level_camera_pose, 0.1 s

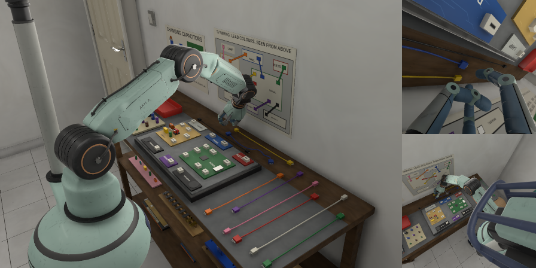R 71 695 1312, -23 85 47, -42 -53 74, 33, tips 0 28 102, 20 11 146, -20 12 146. Base. Camera 758, -4 49 87, 100 8 0
R518674578477585547458447574033t500500500i500500500m500500500 B500500500

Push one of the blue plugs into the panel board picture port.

R518677578477585548463447577033
